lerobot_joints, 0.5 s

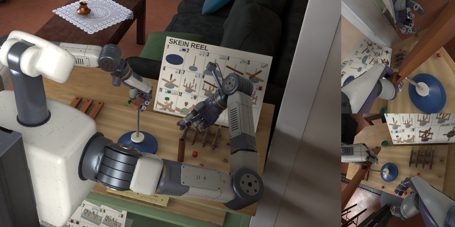R joints 51 56 -33 97 108 -104 56, 445 -244 948, -69 58 -44, 64 19 -75, 34, tips 15 23 125, 24 71 126, 7 71 125, -10 40 66, -22 39 59. L joints 87 24 -88 97 79 -56 16, 532 -53 883, -3 1 -100, -50 87 2, 0, tips 15 -47 121, 22 -52 125, 5 -46 122, -10 -43 55, -22 -41 51. Torso joints 591. Base. Camera -631 -614 1928, 72 28 -64, 40 -92 6
{"right_j1.pos": 50.9, "right_j2.pos": 56.2, "right_j3.pos": -32.7, "right_j4.pos": 97.0, "right_j5.pos": 108.0, "right_j6.pos": -103.5, "right_j7.pos": 56.3, "right_grip.pos": 35, "right_thumb_x.pos": 15.3, "right_thumb_y.pos": 22.5, "right_thumb_z.pos": 124.7, "right_index_x.pos": 23.8, "right_index_y.pos": 71.0, "right_index_z.pos": 125.5, "right_middle_x.pos": 6.7, "right_middle_y.pos": 71.4, "right_middle_z.pos": 125.3, "right_ring_x.pos": -10.1, "right_ring_y.pos": 40.2, "right_ring_z.pos": 66.0, "right_little_x.pos": -21.5, "right_little_y.pos": 38.8, "right_little_z.pos": 59.5, "left_j1.pos": 86.6, "left_j2.pos": 23.8, "left_j3.pos": -87.6, "left_j4.pos": 97.3, "left_j5.pos": 78.9, "left_j6.pos": -56.4, "left_j7.pos": 16.0, "left_grip.pos": 0, "left_thumb_x.pos": 15.1, "left_thumb_y.pos": -46.9, "left_thumb_z.pos": 120.8, "left_index_x.pos": 22.2, "left_index_y.pos": -52.1, "left_index_z.pos": 124.9, "left_middle_x.pos": 4.6, "left_middle_y.pos": -46.3, "left_middle_z.pos": 122.3, "left_ring_x.pos": -10.2, "left_ring_y.pos": -43.4, "left_ring_z.pos": 55.2, "left_little_x.pos": -22.2, "left_little_y.pos": -41.5, "left_little_z.pos": 50.5, "t1.pos": 590.8, "forward.pos": 0.0, "left.pos": 0.0, "turn_left.pos": 0.0}

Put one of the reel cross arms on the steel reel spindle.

{"right_j1.pos": 51.0, "right_j2.pos": 53.5, "right_j3.pos": -35.7, "right_j4.pos": 95.9, "right_j5.pos": 114.8, "right_j6.pos": -103.9, "right_j7.pos": 78.1, "right_grip.pos": 35, "right_thumb_x.pos": 15.5, "right_thumb_y.pos": 22.5, "right_thumb_z.pos": 124.7, "right_index_x.pos": 23.7, "right_index_y.pos": 71.1, "right_index_z.pos": 125.5, "right_middle_x.pos": 6.7, "right_middle_y.pos": 71.5, "right_middle_z.pos": 125.3, "right_ring_x.pos": -10.2, "right_ring_y.pos": 40.3, "right_ring_z.pos": 66.4, "right_little_x.pos": -20.7, "right_little_y.pos": 38.6, "right_little_z.pos": 59.7, "left_j1.pos": 86.7, "left_j2.pos": 23.5, "left_j3.pos": -87.7, "left_j4.pos": 96.9, "left_j5.pos": 78.9, "left_j6.pos": -56.7, "left_j7.pos": 16.2, "left_grip.pos": 0, "left_thumb_x.pos": 17.3, "left_thumb_y.pos": -67.4, "left_thumb_z.pos": 110.0, "left_index_x.pos": 20.1, "left_index_y.pos": -38.0, "left_index_z.pos": 118.9, "left_middle_x.pos": 4.4, "left_middle_y.pos": -37.4, "left_middle_z.pos": 116.5, "left_ring_x.pos": -10.7, "left_ring_y.pos": -43.4, "left_ring_z.pos": 55.5, "left_little_x.pos": -21.7, "left_little_y.pos": -41.5, "left_little_z.pos": 50.6, "t1.pos": 590.7, "forward.pos": 0.0, "left.pos": 0.0, "turn_left.pos": 0.0}
